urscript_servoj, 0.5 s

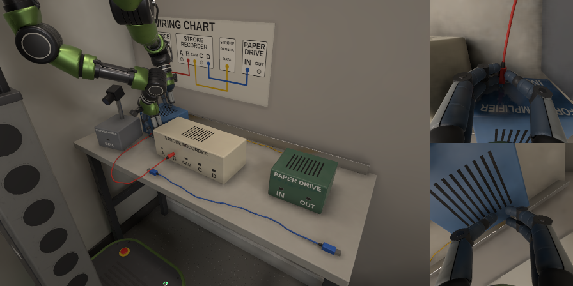R joints -38 37 30 -14 -87 -22, 528 113 123, 19 22 -96, 40 87 28, 13, tips 0 -16 145, 12 15 147, -12 15 147. L joints -37 3 66 -33 -93 -53, 380 69 54, 0 0 -100, 10 100 0, 6, tips 0 14 144, 12 -10 145, -12 -9 145. Torso joints 820. Base. Camera -225 -684 561, 69 50 -52, 58 -82 -2
servoj([-0.6716, 0.6460, 0.5201, -0.2389, -1.5148, -0.3779]) # right
rq_move(228) # right
set_thumb([0.000, -0.016, 0.145]) # right
set_index([0.012, 0.015, 0.147]) # right
set_middle([-0.012, 0.015, 0.147]) # right
servoj([-0.6478, 0.0595, 1.1601, -0.5789, -1.6202, -0.9302]) # left
rq_move(242) # left
set_thumb([0.000, 0.014, 0.144]) # left
set_index([0.012, -0.010, 0.145]) # left
set_middle([-0.012, -0.009, 0.145]) # left
set_torso([0.820])
set_base([0.000, 0.000, 0.0000])

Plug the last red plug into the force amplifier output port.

servoj([-0.6690, 0.6586, 0.4666, -0.2397, -1.4750, -0.3721]) # right
rq_move(194) # right
set_thumb([0.000, -0.033, 0.149]) # right
servoj([-0.6206, 0.1115, 1.1000, -0.5900, -1.5977, -0.9473]) # left
rq_move(255) # left
set_thumb([0.000, -0.013, 0.129]) # left
set_index([0.012, 0.012, 0.133]) # left
set_middle([-0.012, 0.012, 0.133]) # left
